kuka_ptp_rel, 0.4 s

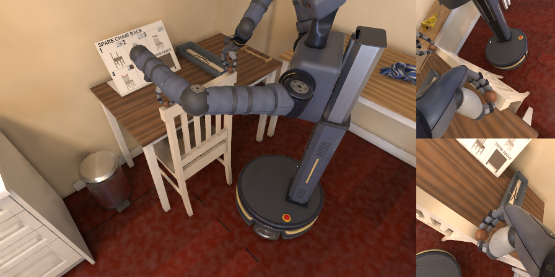R joints 155 10 -138 129 110 -48 113, 394 -82 973, -18 9 -98, 90 -39 -20, 22, tips 14 27 124, 24 65 125, 6 65 125, -10 43 56, -22 42 51. L joints 103 39 -98 68 123 -102 -110, 556 260 973, 17 12 -98, 76 61 21, 22, tips 16 -26 124, 23 -64 125, 6 -63 125, -10 -43 56, -22 -42 51. Torso joints 605. Base. Camera 52 943 1641, 28 -61 -74, -92 -40 -2

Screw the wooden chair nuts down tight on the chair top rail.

R: PTP_REL {A1 -13.98, A2 1.92, A3 11.03, A4 -10.39, A5 9.77, A6 -27.37, A7 42.20}
R: GRIP(7.7)
L: PTP_REL {A1 3.56, A2 -5.03, A3 -6.49, A4 1.88, A5 -8.02, A6 -8.96, A7 -43.75}
L: GRIP(7.4)
